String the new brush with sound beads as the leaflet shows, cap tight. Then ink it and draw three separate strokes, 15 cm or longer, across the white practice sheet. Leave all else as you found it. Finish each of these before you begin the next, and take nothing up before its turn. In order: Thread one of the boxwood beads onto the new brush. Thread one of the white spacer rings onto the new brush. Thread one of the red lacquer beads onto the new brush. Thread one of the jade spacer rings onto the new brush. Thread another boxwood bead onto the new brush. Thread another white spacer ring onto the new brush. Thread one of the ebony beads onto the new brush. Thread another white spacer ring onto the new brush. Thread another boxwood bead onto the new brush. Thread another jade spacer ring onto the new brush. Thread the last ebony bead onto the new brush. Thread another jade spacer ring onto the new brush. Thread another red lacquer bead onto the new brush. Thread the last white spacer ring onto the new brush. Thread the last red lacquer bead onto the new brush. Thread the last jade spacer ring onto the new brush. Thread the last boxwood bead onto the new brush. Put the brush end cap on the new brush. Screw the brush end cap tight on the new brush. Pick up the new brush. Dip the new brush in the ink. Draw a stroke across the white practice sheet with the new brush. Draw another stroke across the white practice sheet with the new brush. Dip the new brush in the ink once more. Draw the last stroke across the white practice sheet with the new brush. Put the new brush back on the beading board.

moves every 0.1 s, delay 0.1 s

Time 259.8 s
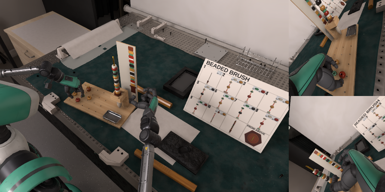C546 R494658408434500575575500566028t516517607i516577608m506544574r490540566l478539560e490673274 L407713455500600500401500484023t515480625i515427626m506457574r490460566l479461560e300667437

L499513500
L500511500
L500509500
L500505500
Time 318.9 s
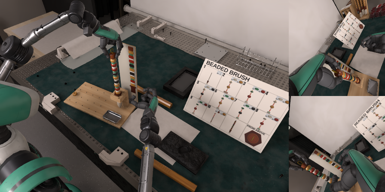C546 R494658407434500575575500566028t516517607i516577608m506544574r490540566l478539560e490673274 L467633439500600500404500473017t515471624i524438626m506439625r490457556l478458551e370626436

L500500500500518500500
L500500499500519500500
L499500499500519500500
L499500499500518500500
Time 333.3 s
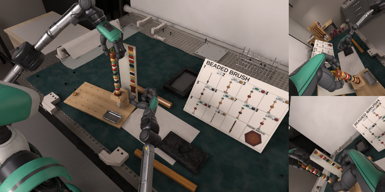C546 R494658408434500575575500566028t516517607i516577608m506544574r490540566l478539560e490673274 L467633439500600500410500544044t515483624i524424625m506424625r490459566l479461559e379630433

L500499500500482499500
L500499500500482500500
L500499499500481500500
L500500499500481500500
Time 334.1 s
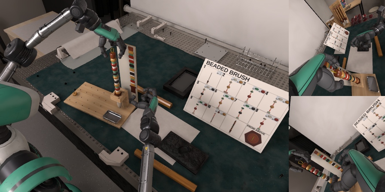C546 R494658408434500575575500566028t516517607i516577608m506544574r490540566l478539560e490673274 L467633439500600499400500492044t515483624i524423625m506424625r490459566l479461559e371628437

L499499500501481500500
L499501499501482500500
L500500500500482500500
L500499500500482500500
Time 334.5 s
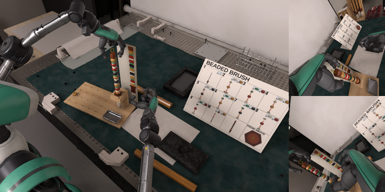C546 R494658407434500575575500566028t516517607i516577608m506544574r490540566l478539560e490673274 L467633439500600500406500466044t515483624i524423625m506424625r490459566l479461559e370624436

L500499500500482500500
L500499500500481500500
L499500500500481500500
L500500500500482500500e504490490
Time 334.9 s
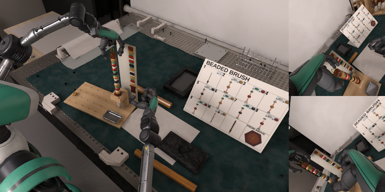C546 R494658407434500575575500566028t516517607i516577608m506544574r490540566l478539560e490673274 L467633439501600500419500442044t515483624i524423625m506424625r490459566l479461559e371622433

L500500500500482500500
L500499500500482500500
L499499500501481501500
L499499500501481501500
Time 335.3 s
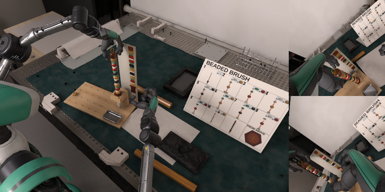C546 R494658408434500575575500566028t516517607i516577608m506544574r490540566l478539560e490673274 L467633439500600500439500421044t515483624i524423625m506424625r490459566l479461559e374618429

L500500500500482500500
L500500500500482500500
L499500500500482500500
L499499500500482500500
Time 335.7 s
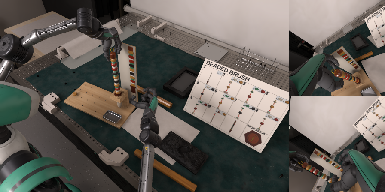C546 R494658408434500575575500566028t516517607i516577608m506544574r490540566l478539560e490673274 L467633439500600500462500407044t515483624i524423625m506424625r490459566l479461559e378617424

L500499500500481500500
L500500500500481501500e515496483
L500501500500482501500e515497483
L499500499501482500500e515500484
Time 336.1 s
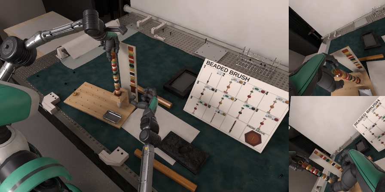C546 R494658408434500575575500566028t516517607i516577608m506544574r490540566l478539560e490673274 L467633439500600500485500401044t515483624i524423625m506424625r490459566l479461559e384616418

L499501499501482500500e517504484
L500499500500481500500e519505481
L500499500500483500500
L500500500500487500500
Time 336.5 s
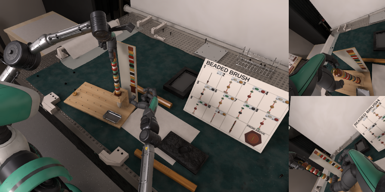C546 R494658408434500575575500566028t516517607i516577608m506544574r490540566l478539560e490673274 L467633439501600500514500401044t515483624i524423625m506424625r490459566l479461559e391617411

L499500500500492501500
L500500500
hold
hold
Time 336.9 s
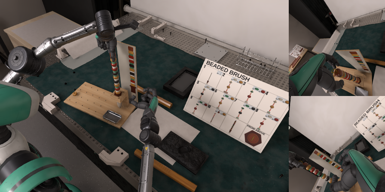C546 R494658408434500575575500566028t516517607i516577608m506544574r490540566l478539560e490673274 L467633439500600500521500402044t515483624i524423625m506424625r490459566l479461559e394619408

L499499500
Lt500495500i500504500m500505500
hold
Lt500495500i500504500m500505500
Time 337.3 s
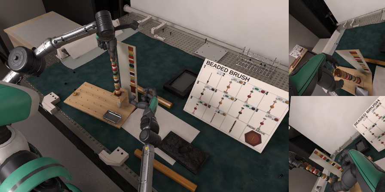C546 R494658408434500575575500566028t516517607i516577608m506544574r490540566l478539560e490673274 L467633439500600500521500402037t515479625i524426625m506427625r490459566l479461559e394619408

Lt500495500i500504500m500505500
Lt500496500i500504500m500505500
Lt500496500i500504500m500505500
Lt500495500i500504500m500505500
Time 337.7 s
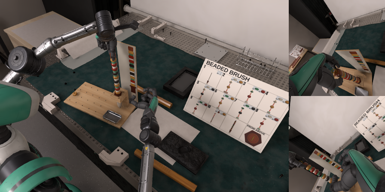C546 R494658408434500575575500566028t516517607i516577608m506544574r490540566l478539560e490673274 L467633439500600500521500402026t515474625i524432625m506434626r490459566l479461559e394619408

Lt500495500i500504501m500505500
Lt500495500i500504501m500505500
Lt500500499i500505500m500501500
L500500500500502500500t500500499i500507499
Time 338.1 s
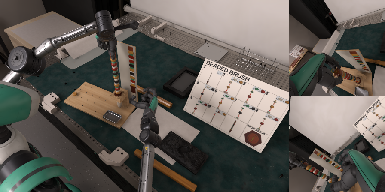C546 R494658407434500575575500566028t516517607i516577608m506544574r490540566l478539560e490673274 L467633439500600500521500402021t515473625i524436626m506437626r490459566l479461559e394619408

L500500500500505500500t501487496i499506498m500506497r500500499l500499499
L500500500500510500500t503474492i498510496m500511495r500500497l500500498
L500499500500515499500t503474492l501500497
L500499500500518499500i498511497m499511496r500500497l501500497
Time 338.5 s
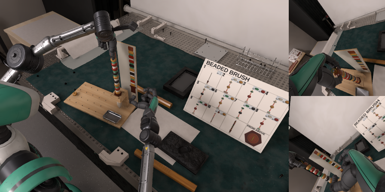C546 R494658407434500575575500566028t516517607i516577608m506544574r490540566l478539560e490673274 L467633439500600500508500400017t516470624i524436625m507438625r490459564l479461557e390617413

L500499500500519500500t501478493r500500497
L500499500500519500500i498512496r500500497l500500498
L499499500500518500500m500511495r500500497l500500498e482497515
L499500500500518500500e482497514
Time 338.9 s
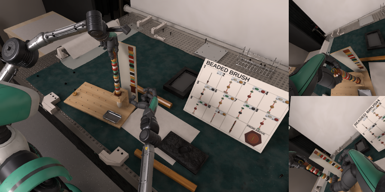C546 R494658408434500575575500566028t516517607i516577608m506544574r490540566l478539560e490673274 L467633440500600501478500402017t515470624i524437626m506439625r490460560l479461554e383616420

L499499499500519500500r500499497l500499498e484499513
L500499499499519500500
L500499499499518499500
L500499499500518499500r499499498l500499499
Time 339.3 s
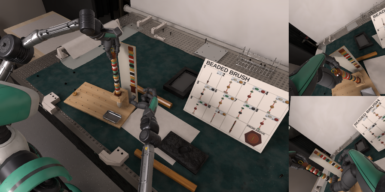C546 R494658408434500575575500566028t516517607i516577608m506544574r490540566l478539560e490673274 L467633439500600500453500412017t515470624i524437625m506439625r490459558l479460552e377617425

L500499500500519500500
L500499500500519500500
L500499500500518500500t501477492r500499499l500499499
L500499499500518500500
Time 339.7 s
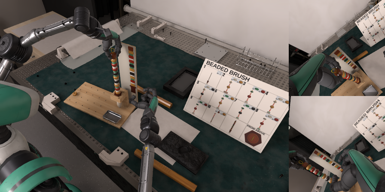C546 R494658408434500575575500566028t516517607i516577608m506544574r490540566l478539560e490673274 L467633439500600500434500425017t515470624i524437625m506439625r490458556l478459551e373619430

L500499500499519500500e491505508
L500499500499519499500
L499499500500518499500
L499499500500518500500
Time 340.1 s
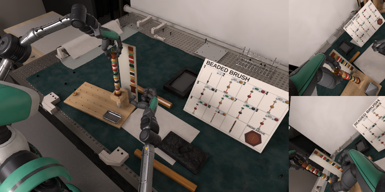C546 R494658408434500575575500566028t516517607i516577608m506544574r490540566l478539560e490673274 L467633439500600500415500448017t515470624i524437625m506439625r490457556l478458551e370622433

L500499499500518500500
L500498499500519500500
L499499500500519500500
L499499500500518500500
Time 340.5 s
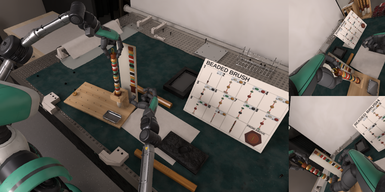C546 R494658408434500575575500566028t516517607i516577608m506544574r490540566l478539560e490673274 L467633439500600500405500470017t515470624i524437625m506439625r490457556l478458551e370625436

L499499499499518500500
L500499499499518500500
L499499499500519499500
L499499499500519499500e504503500
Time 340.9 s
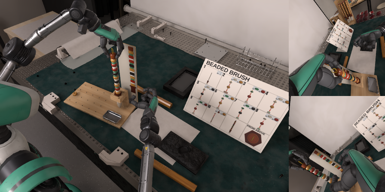C546 R494658408434500575575500566028t516517607i516577608m506544574r490540566l478539560e490673274 L467633439500600500400500496017t515470624i524437625m506439625r490457556l478458551e372628437

L499499500500518500500
L499499499500518500500
L500499499500519500500
L499499499500519500500
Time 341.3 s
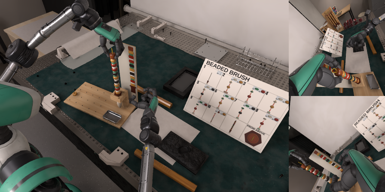C546 R494658408434500575575500566028t516517607i516577608m506544574r490540566l478539560e491674274 L467633439500600500403500522017t515470624i524437625m506439625r490457556l478458551e375630436

L499499500500518500500
L500500500500518500500
L500500499499519500500
L500500499500517500500
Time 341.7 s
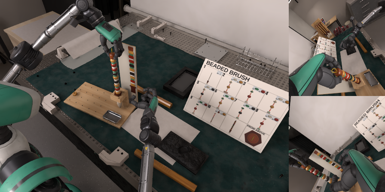C546 R494658408434500575575500566028t516517607i516577608m506544574r490540566l478539560e491674274 L467633439501600499413501550017t515470624i524437625m506439625r490457556l478458551e381630432

L500499500500513500500
L500499500500508501500
hold
hold
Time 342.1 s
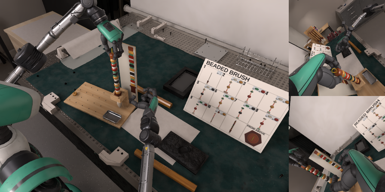C546 R494658408434500575575500566028t516517607i516577608m506544574r490540566l478539560e491674274 L467633439500600499419500559017t515470624i524437625m506439625r490457556l478458551e386629428

hold
Lt501483495i498508498m500508497
Lt500494499i499503499m500503499
Lt500501500i500499500m500499500
Lt500501500i500499500m500499500
Lt500501500i500498500m500498500
Lt500502500i500498500m500498500
Lt500505500i500495500m500493500r500501501l500501501
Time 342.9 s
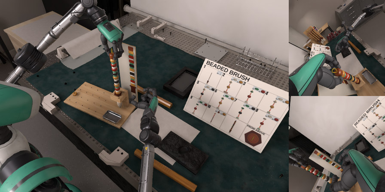C546 R494658408434500575575500566028t516517607i516577608m506544574r490540566l478539560e491674274 L467633439500600500419500558023t515473625i524434626m506436626r490457556l478458551e386629428

Lt500510500i500490500m500488500r500503503
Lr500502506l501502505
Li499494500l501501503
Lr500500503l501502504
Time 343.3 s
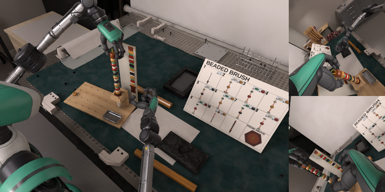C546 R494658408434500575575500566028t516517607i516577608m506544574r490540566l478539560e491674274 L467633439500600500419500558043t515482625i524424626m506424626r490460561l479460555e386629428

Lr500500502l500501504
Lr500500502
Lr500500502l500500503
Lr500500502
L499499501500496500500r500500502
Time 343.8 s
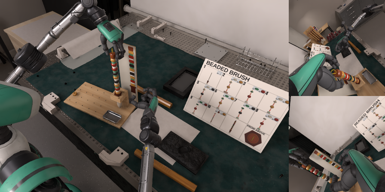C546 R494658408434500575575500566028t516517607i516577608m506544574r490540566l478539560e491674274 L467633439500600500419500558044t515483625i523424626m506424626r490460564l479461559e386629428

L499499501500492500500
L499500500500487500500
L499500499500484499500e480501516
L500500499500482499500
